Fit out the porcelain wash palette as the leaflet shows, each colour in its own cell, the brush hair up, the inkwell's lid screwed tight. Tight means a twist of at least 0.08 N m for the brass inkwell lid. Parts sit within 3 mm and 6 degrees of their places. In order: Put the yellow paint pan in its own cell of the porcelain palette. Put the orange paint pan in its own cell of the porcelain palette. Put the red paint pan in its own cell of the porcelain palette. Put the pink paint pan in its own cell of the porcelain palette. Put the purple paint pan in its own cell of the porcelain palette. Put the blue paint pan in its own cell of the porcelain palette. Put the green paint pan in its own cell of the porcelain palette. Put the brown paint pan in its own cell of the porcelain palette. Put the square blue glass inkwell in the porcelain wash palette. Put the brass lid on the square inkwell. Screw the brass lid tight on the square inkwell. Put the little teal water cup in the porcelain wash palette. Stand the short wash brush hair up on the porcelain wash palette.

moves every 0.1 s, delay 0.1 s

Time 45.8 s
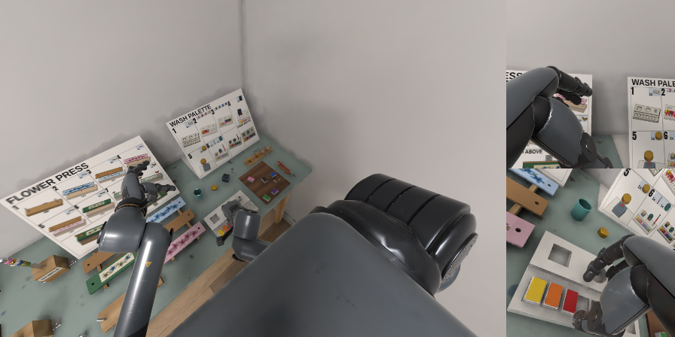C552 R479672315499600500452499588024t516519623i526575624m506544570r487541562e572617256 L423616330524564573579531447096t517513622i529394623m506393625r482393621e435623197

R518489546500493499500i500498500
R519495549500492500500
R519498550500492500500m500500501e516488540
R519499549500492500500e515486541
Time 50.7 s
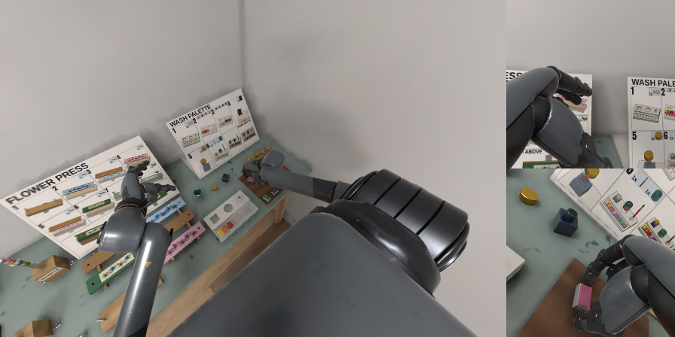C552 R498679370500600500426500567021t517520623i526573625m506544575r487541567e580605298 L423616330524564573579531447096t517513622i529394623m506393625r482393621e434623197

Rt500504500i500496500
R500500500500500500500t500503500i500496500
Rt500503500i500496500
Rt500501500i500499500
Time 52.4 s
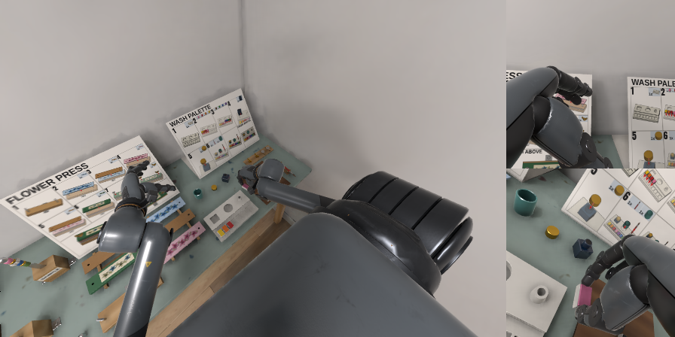C552 R492667349494600498435498576012t516526623i525566624m506544566r487541558e584609282 L423616330524564573579531447096t517513622i529394623m506393625r482393621e434623197

R485503450498508504500m500501498r500501499
R486505452498508503500
R488509458499507503500
R490513466499506503500
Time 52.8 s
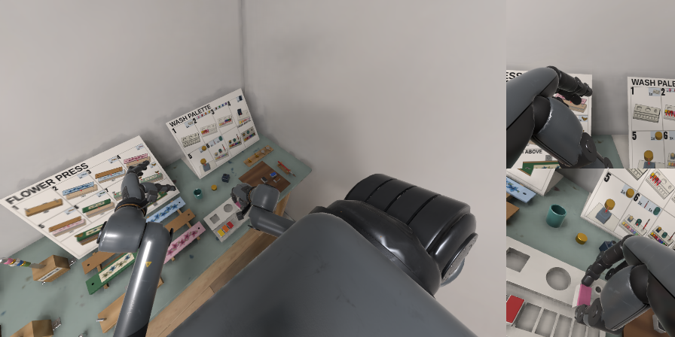C552 R485668328489599496446497584013t517526624i525566624m506545563r487542557e579613261 L423616330524564573579531447096t517513622i529394623m506393625r482393621e434623197

R494515478499504502500
R497513488
R498509495
Re501500503
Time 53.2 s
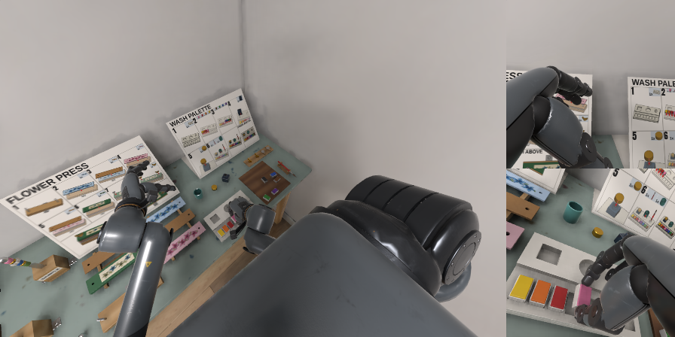C552 R482673317486599497451496587013t517526624i525566624m506545563r486542557e575614250 L423616330524564573579531447096t517513622i529394623m506393625r482393621e435623197

R500500500
hold
hold
R500502501499500500500
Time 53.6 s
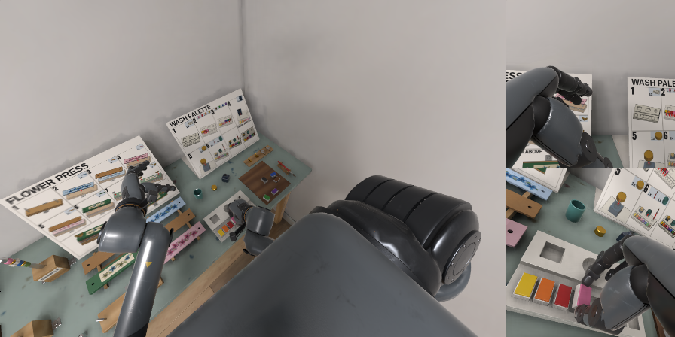C552 R482674317486599496451496587013t517526624i525566624m506545563r486542557e575614250 L423616330524564573579531447096t517513622i529394623m506393625r482393621e434623197

R500504501498499500500
R500504501
R501503500
R501503500
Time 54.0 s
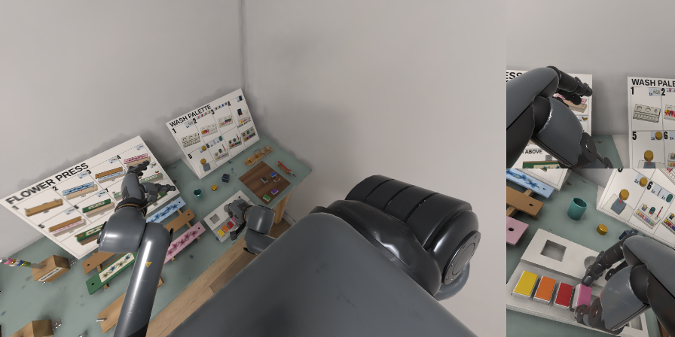C552 R482675317486599494450498587013t517526624i525566624m506545563r486542557e575614251 L423616330524564573579531447096t517513622i529394623m506393625r482393621e434623197

hold
R501501500
R502501500
R502501500500500499500
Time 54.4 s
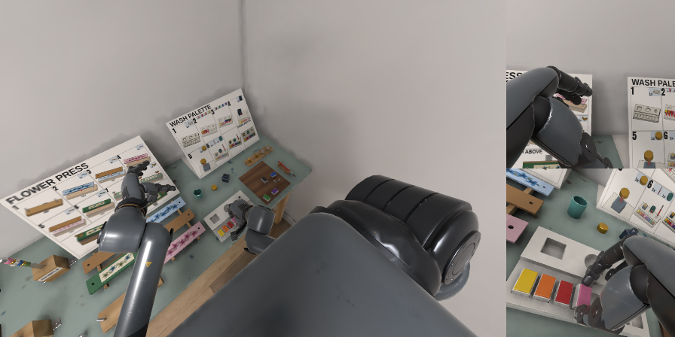C552 R482676317486599494450498587013t517526624i525566624m506545563r486542557e575614251 L423616330524564573579531447096t517513622i529394623m506393625r482393621e435623197

R501500499501500497500
R499501499502500495500
R498502500502500493500
R498502500501500492500
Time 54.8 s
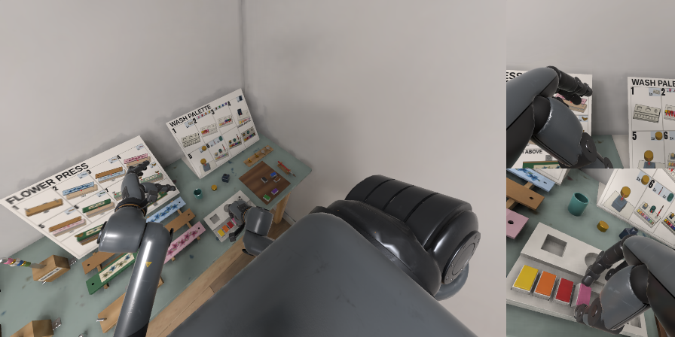C552 R482677317491600496450499587012t517527624i525567624m506545563r486542557e574614251 L423616330524564573579531447096t517513622i529394623m506393625r482393621e435623197

R498501500501500493500
R499501500501500496500
R500501500501500498500
hold
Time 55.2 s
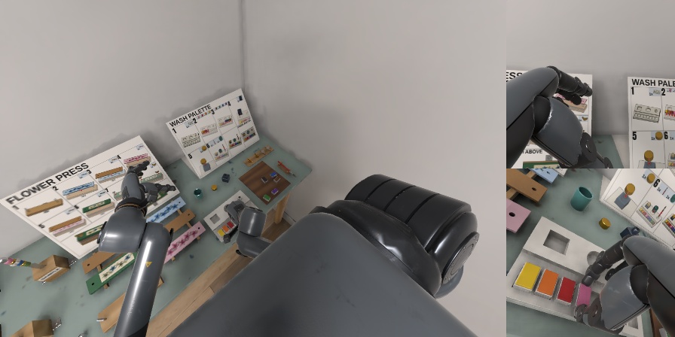C552 R482677317499600498450502587012t517526624i525566624m506545563r486542557e571616252 L423616330524564573579531447096t517513622i529394623m506393625r482393621e435623197

hold
Rt500508498i499493498
R500500500t500503500i500498500
Rt500499500i500501500
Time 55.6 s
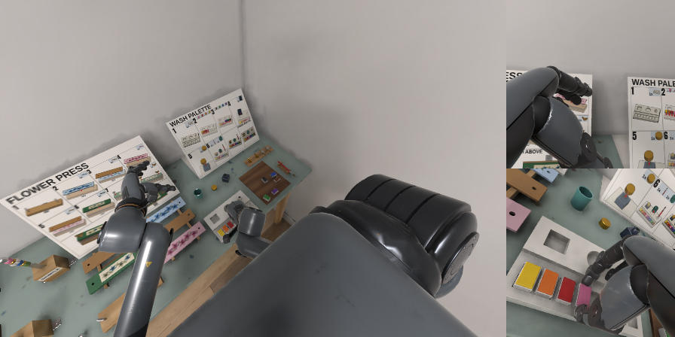C552 R482677317499600498450501587013t517526624i525567624m506545563r486542557e571616252 L423616330524564573579531447096t517513622i529394623m506393625r482393621e435623197

Rt500498500i500501500
R501497500t500498500i500502500
R501494501t500497500i500502500
R502488502500498500500t500495500i500504500m500500502r500499501
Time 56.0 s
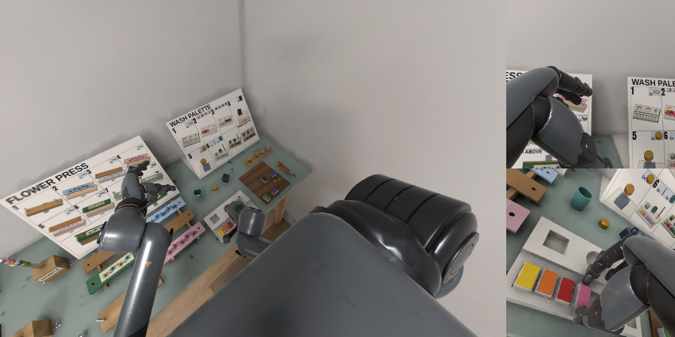C552 R482676317499600498450501587016t517524624i526569625m506545563r486542557e571616252 L423616330524564573579531447096t517513622i529394623m506393625r482393621e435623197

R504484504500495500500m500499506r500499505
R510484509500489500500m500500506r500498506
R515487514500484500500m500500506r500498506
R519490517500481500500m500500506r500499505
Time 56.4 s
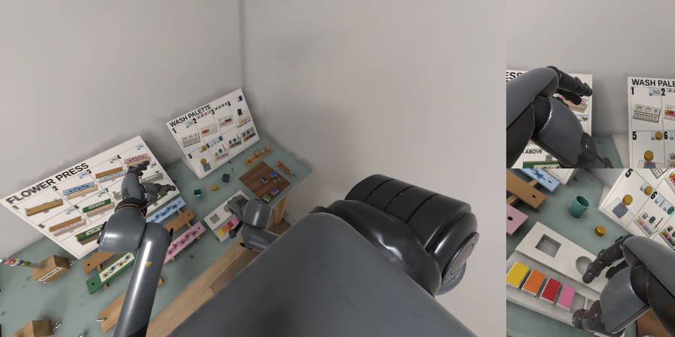C552 R485670320500600498440501580022t517520624i526572625m506544568r487541562e576615256 L423616330524564573579531447096t517513622i529394623m506393625r482393621e435623197

R520492518500481500500
R519494517500481501500m500499504
R517496516500481501500m500500502r500500501
R518499516500481500500
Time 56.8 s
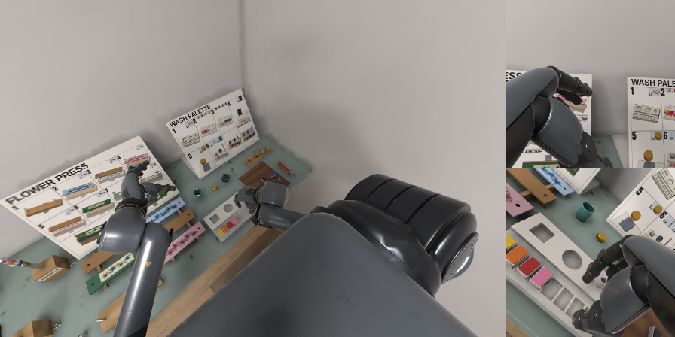C552 R493667326500600498420501560022t517520624i526573625m506544574r487540566e589606271 L423616330524564573579531447096t517513622i529394623m506393625r482393621e434623197

R519500517500481500500r500500501
R520500518500481500500
R520500518500481500500
R520500518500482500500
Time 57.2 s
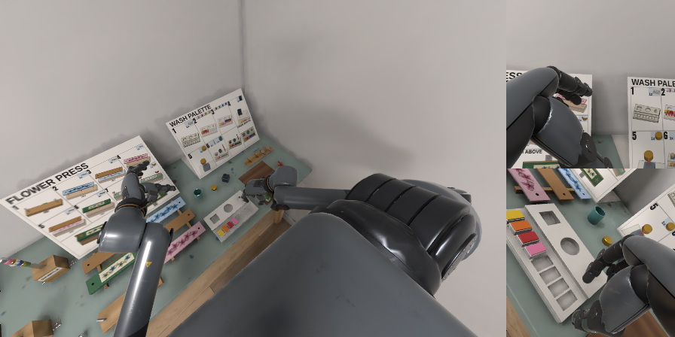C552 R502667334500600499406501534022t517520624i526573625m506544575r487540567e599590289 L423616330524564573579531447096t517513622i529394623m506393625r482393621e434623197

R519499517500482500500
R518499517500482500500
R519500517500484500500
R520501518500484500500e489474522
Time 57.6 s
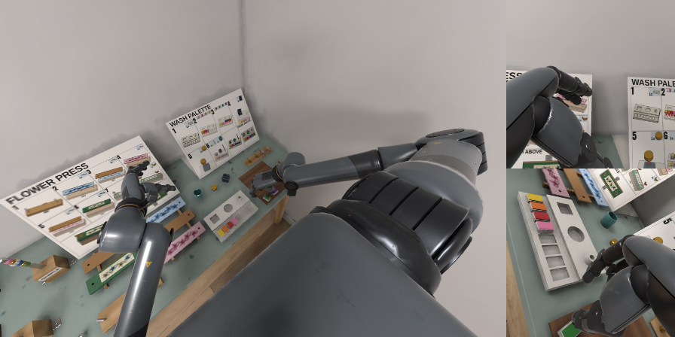C552 R509667340500600499401500511022t517520624i526573625m506544575r487540567e598568309 L423616330524564573579531447096t517513622i529394623m506393625r482393621e434623197

R519502516500482500500
R517503514499480500500
R517504514499480500500
R517508514499481500500
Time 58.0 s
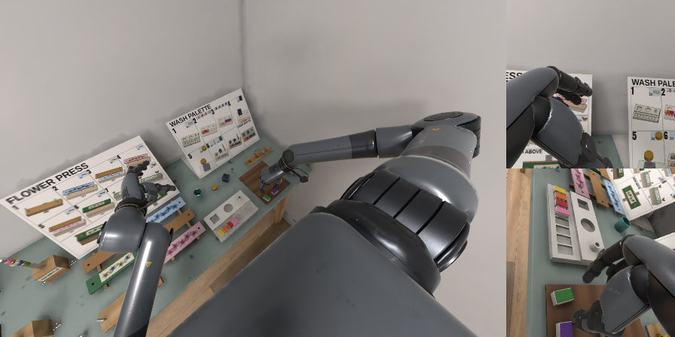C552 R518668349500600500402500481022t517520624i526573625m506544575r487540567e595562315 L423616330524564573579531447096t517513622i529394623m506393625r482393621e434623197

R516511515500482500500
R513511512500484500500
R510509508500488500500
R507505504500492499500
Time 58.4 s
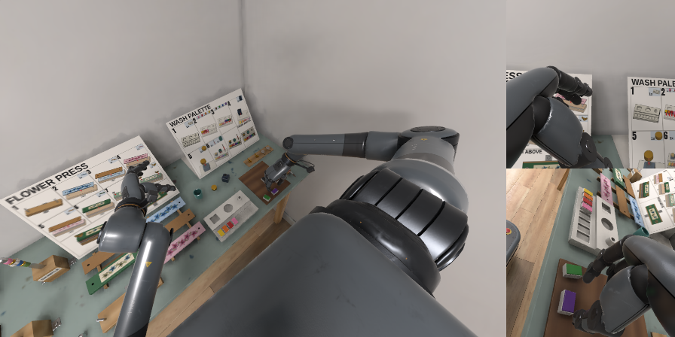C552 R525672354499600500410499457022t517520624i526573625m506544575r487540567e593571315 L423616330524564573579531447096t517513622i529394623m506393625r482393621e434623196

hold
R500500500
hold
R500500500
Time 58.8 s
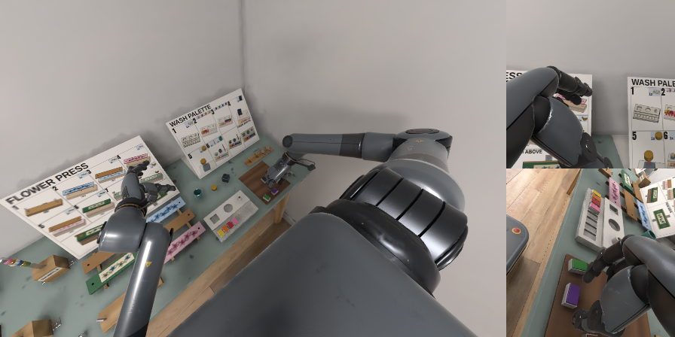C552 R526673355500600500412500453022t517520624i526573625m506544575r487540567e591573316 L423616330524564573579531447096t517513622i529394623m506393625r482393621e434623197

hold
R500501499
R499505495
R499508493
R500509495
R500509498
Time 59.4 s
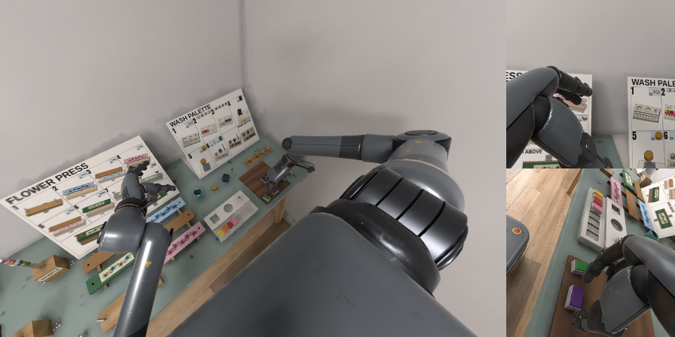C552 R526675353500600500412500453022t517520624i526573625m506544575r487540567e591574315 L423616330524564573579531447096t517513622i529394623m506393625r482393621e434623197

R500510499
R500508500
R500504500
hold
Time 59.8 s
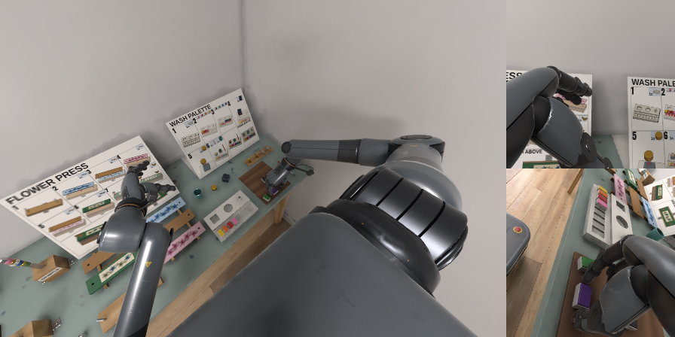C552 R526679353500600500412500453022t517520624i526573625m506544575r487540567e590577315 L423616330524564573579531447096t517513622i529394623m506393625r482393621e434623197

hold
Rt500504500i500497500
Rt500505500i500496500
Rt500505500
Rt500505500i500496500
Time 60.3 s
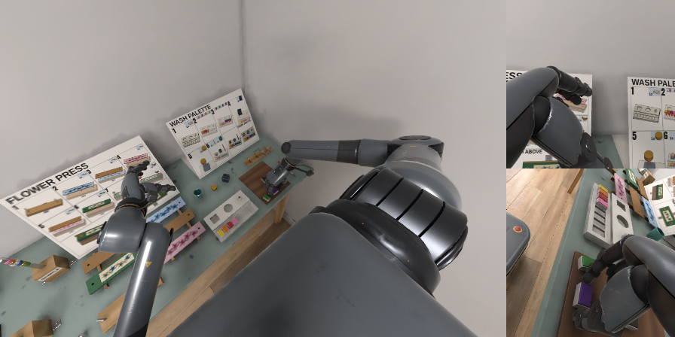C552 R526679353500600500412500453018t517522624i526570625m506544575r487540567e590577315 L423616330524564573579531447096t517513622i529394623m506393625r482393621e434623197

Rt500504500i500496500
Rt500500499i500501500
Rt501503499i500497499m500500499r500500499
Rt501508498i500493498m500500497r500500497
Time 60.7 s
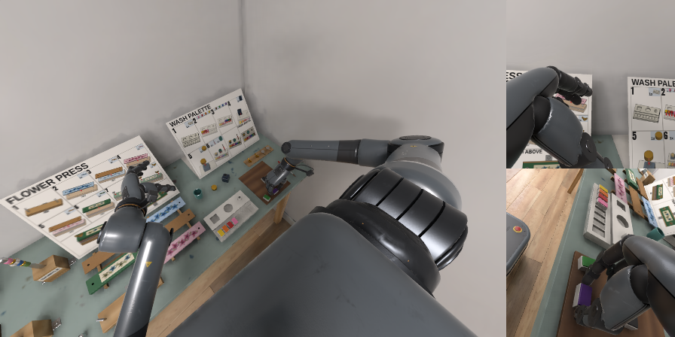C552 R526679353500600500412500453015t517525624i526569625m506544575r487540567e590577315 L423616330524564573579531447096t517513622i529394623m506393625r482393621e434623197

Rt501510498i499490497
Rm500500497r500500497
Rt501509498i499491498m500500497r500500497
Rm500500497r500500497
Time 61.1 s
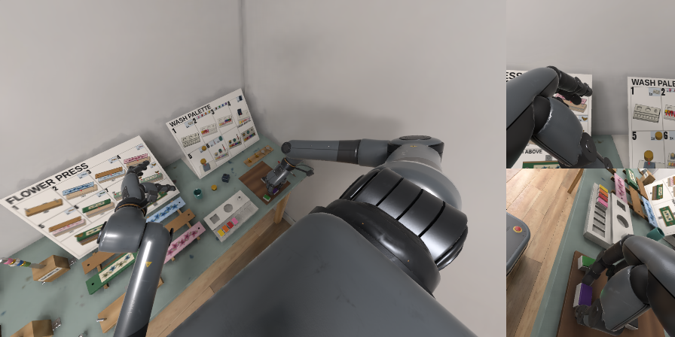C552 R526679353500600500412500453013t516526623i525567624m506544572r487540563e590577315 L423616330524564573579531447096t517513622i529394623m506393625r482393621e434623197

Rm500500497r500500497
R499500500m500500497r500500497
hold
Rt502509498m500500497r500501498
hold
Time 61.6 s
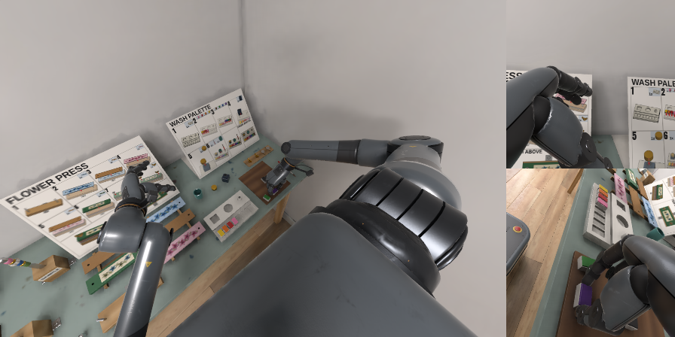C552 R525679353500600500412500453012t516526623i525567624m506544567r487540559e590577315 L423616330524564573579531447096t517513622i529394623m506393625r482393621e434623197

hold
R499489498500502500500m500501498r500501498
R496479496499505501500
R493478493499510501500
R489483490498516501500e509476499
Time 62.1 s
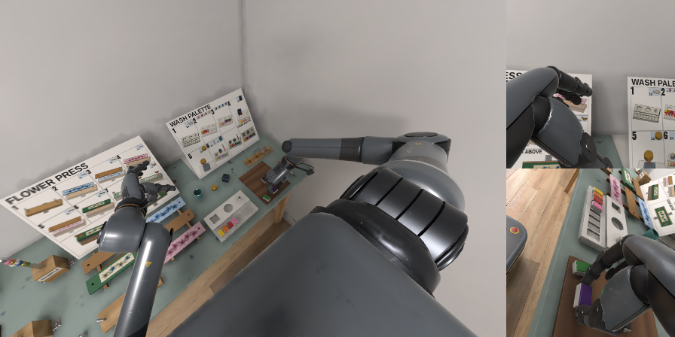C552 R525675352500600500410500456013t516527623i525567625m506545564r487542557e592574314 L423616330524564573579531447096t517513622i529394623m506393625r482393621e434623196

R485486487498518501500e507479499
R483489485498519501500e506482498
R484493486498519501500e504482500
R486496488498519501500
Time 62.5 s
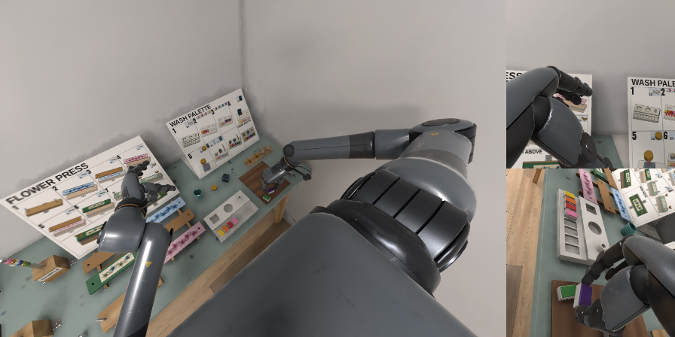C552 R519669347499600497402498480013t516527623i525567625m506545564r487542556e595564314 L423616330524564573579531447096t517513622i529394623m506393625r482393621e434623197

R487497490499517501500
R488498490499516502500e502495498
R487499487498515502500e508512487
R485500485498515502500e515529473
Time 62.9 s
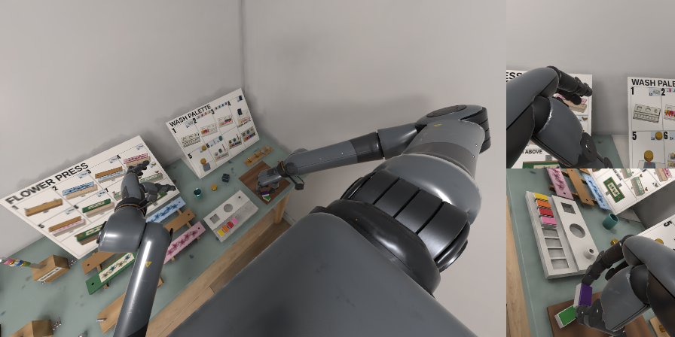C552 R513667343497600496400497506013t516527623i525567625m506545564r487542556e596559314 L423616330524564573579531447096t517513622i529394623m506393625r482393621e435623197

R485500486499516501500
R486500487499518501500
R485501487499519501500
R484501486499519501500
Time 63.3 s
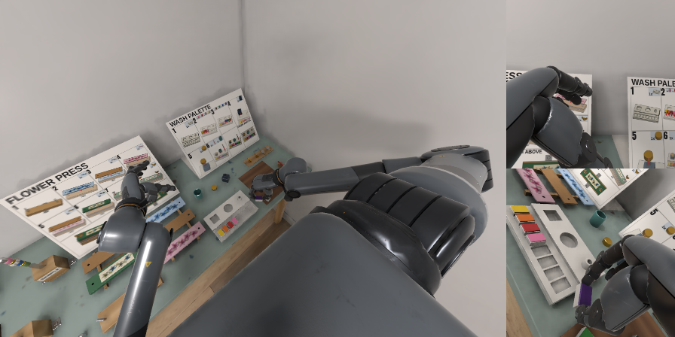C552 R506667336493600494405495530013t516527623i525567625m506545564r487542556e601575299 L423616330524564573579531447096t517513622i529394623m506393625r482393621e434623197

R484501486499519501500
R484501486499520501500
R484501487499520501500t503509498r500501500
R485501488499519501500
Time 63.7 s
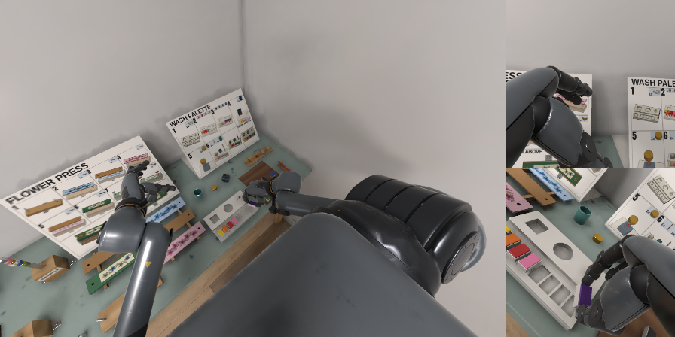C552 R499667331490599495418495557013t516527623i525567625m506545564r487542556e597596277 L423616330524564573579531447096t517513622i529394623m506393625r482393621e434623197

R485502487498518501500
R483505485498518501500
R481507484499518500500
R484507487499517500500
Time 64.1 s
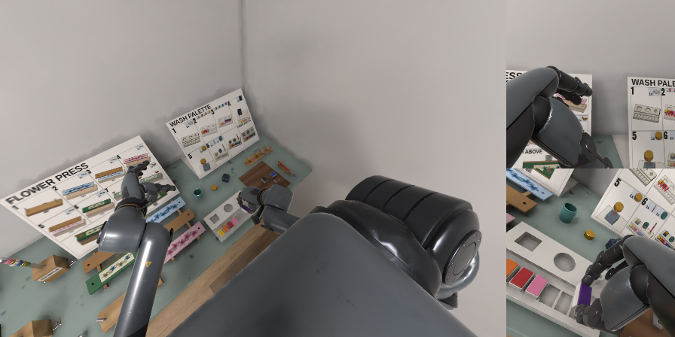C552 R492668325487599495437496577013t517526623i525567625m506545564r486543556e585609257 L423616330524564573579531447096t517513622i529394623m506393625r482393621e434623197

R489507491499514501500
R493509494500508501500e485504486
R496510496500503500500e495502498
R498506498e499501502
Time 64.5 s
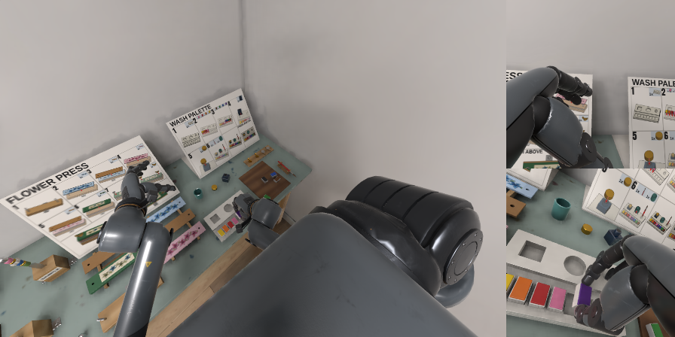C552 R487671321486599496454496589013t517526623i525567625m506545564r486543556e573613245 L423616330524564573579531447096t517513622i529394623m506393625r482393621e435623197

Re500500501
R500500500500500500500
R500500500
R500501500
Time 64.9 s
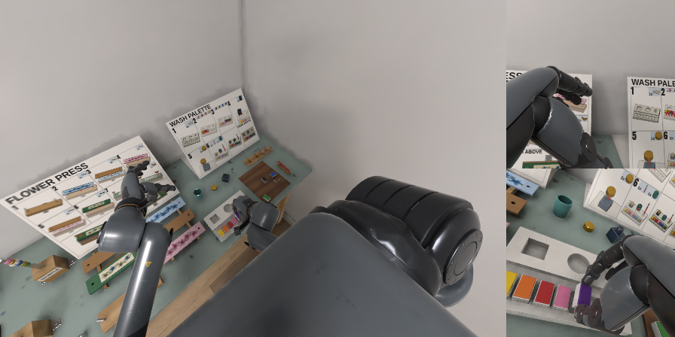C552 R486673320486599496455497589013t517526623i525567625m506545564r486543556e573613245 L423616330524564573579531447096t517513622i529394623m506393625r482393621e434623197

R500504500500498499500
R500506501501496499500
R500506501501496499500
R500504500
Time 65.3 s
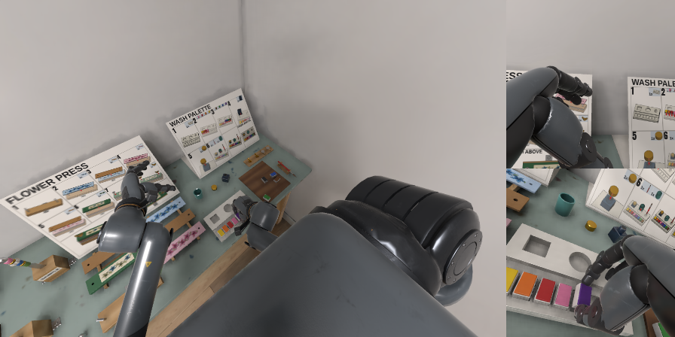C552 R486674320487599497452497588013t517526623i525567625m506545564r486543556e573613246 L423616330524564573579531447096t517513622i529394623m506393625r482393621e434623197

R500503500
R500503500
R501502500
R502501500
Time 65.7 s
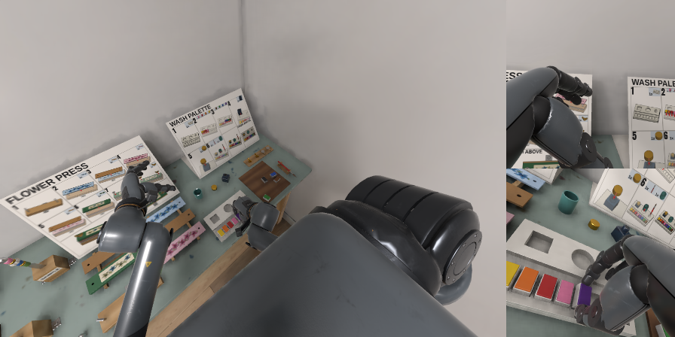C552 R486676321487599497450497587013t517526623i525567625m506545564r486543556e573614247 L423616330524564573579531447096t517513622i529394623m506393625r482393621e434623197

R502500500500500499500
R501500500500500498500
R499501499501500495500
R498502499502500492500
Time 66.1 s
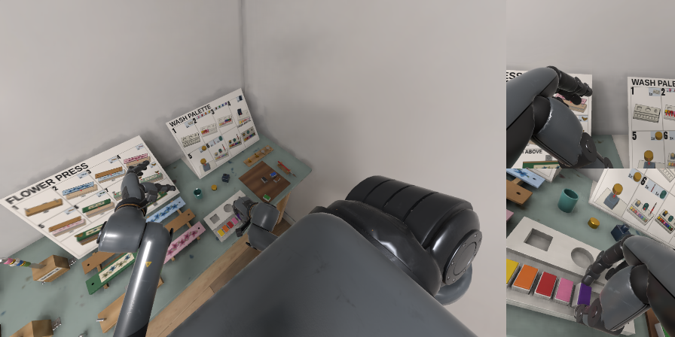C552 R487676321488599497450497587013t517527623i525567625m506545564r486543556e573614247 L423616330524564573579531447096t517513622i529394623m506393625r482393621e434623197

R498502499502500492500
R498501500502500493500
R499500500501500495500t500508498i499490497
hold
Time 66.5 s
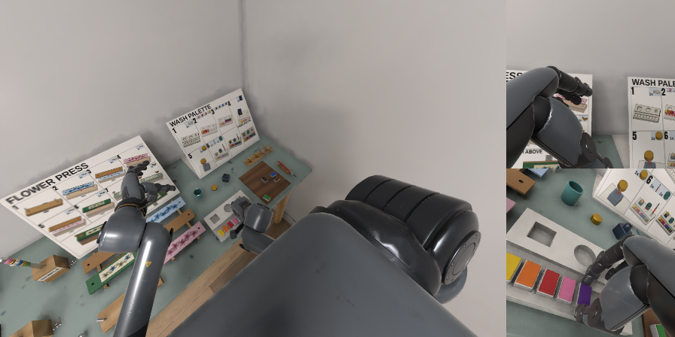C552 R487677320500600500450500587013t517527623i525567625m506545564r486543556e570616247 L423616330524564573579531447096t517513622i529394623m506393625r482393621e435623197

hold
Rt501506499i500494499
Rt501502500i500498500
Rt500499500i500501500
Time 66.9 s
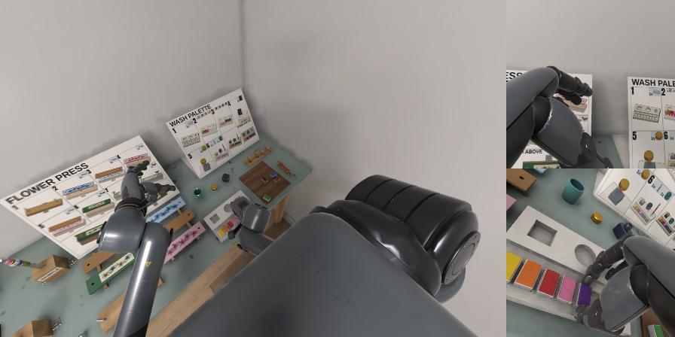C552 R486677320501600500450501587013t517526623i525567624m506545564r486543556e569616247 L423616330524564573579531447096t517513622i529394623m506393625r482393621e435623197

Rt500499500i500501500
R500498500t500498500i500502500
R500494500t500498500i500502500
R502488502500498500500t500497500i500503500
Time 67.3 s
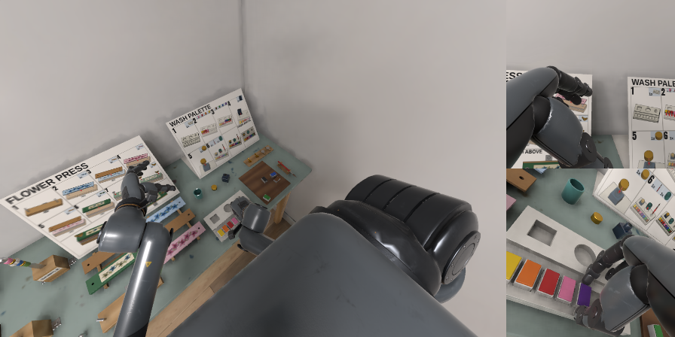C552 R486677320501600500450501587015t517525623i526569625m506545564r486543556e569616248 L423616330524564573579531447096t517513622i529394623m506393625r482393621e434623197

R505484506500495500500t500496500m500499504r500499504
R511483516500490500500i500502500m500500506r500499505
R516484524500485501500m500500506r500499505
R518488527500482501500i500501500m500500506r500499505
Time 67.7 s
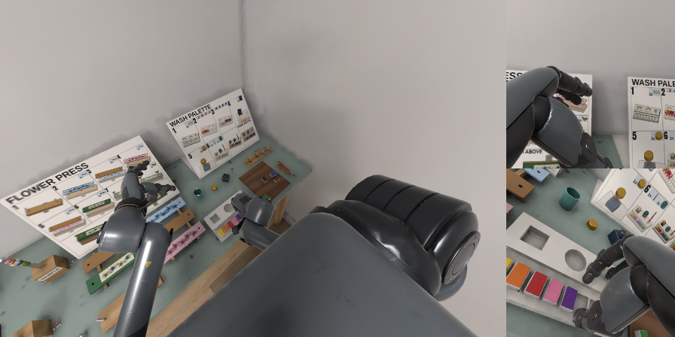C552 R489671324502600500443501582020t517521623i526572625m506544567r487542559e574615252 L423616330524564573579531447096t517513622i529394623m506393625r482393621e435623197

R518493527500481500500t500499500m500499505r500499505
R518496528500481500500m500499504r500499504
R518498528500482500500
R519499529500482500500m500500501r500500501
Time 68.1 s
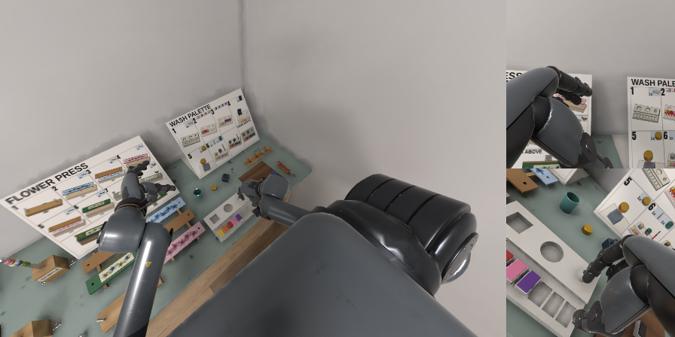C552 R496667335501600500423500563021t517520623i526573625m506544574r487540565e588607270 L423616330524564573579531447096t517513622i529394623m506393625r482393621e434623197

R520499530500481500500r500500501
R520500530499481500500
R520500530499482500500
R520499530499482501500
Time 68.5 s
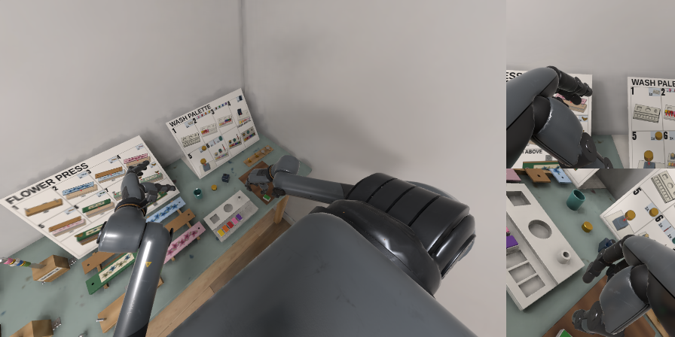C552 R505667348501600501408501539022t517520623i526573625m506544575r487540567e596592291 L423616330524564573579531447096t517513622i529394623m506393625r482393621e434623197

R520499529499482500500
R521500530500482500500
R520500529500482500500
R518501527499481500500
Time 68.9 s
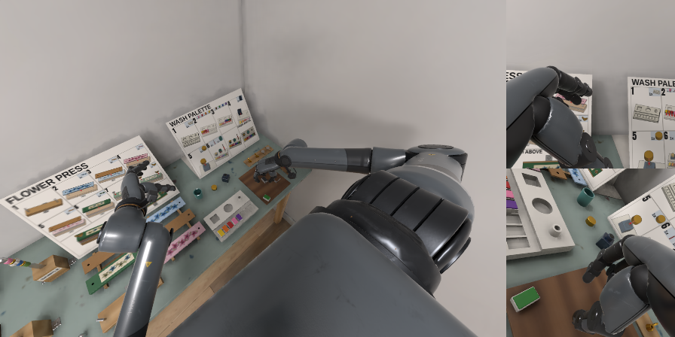C552 R514667361501600501401501513022t517520623i526573625m506544575r487540567e596576308 L423616330524564573579531447096t517513622i529394623m506393625r482393621e435623197

R517504526499481500500
R517508526500481500500
R517511525500482500500
R513512520500485500500
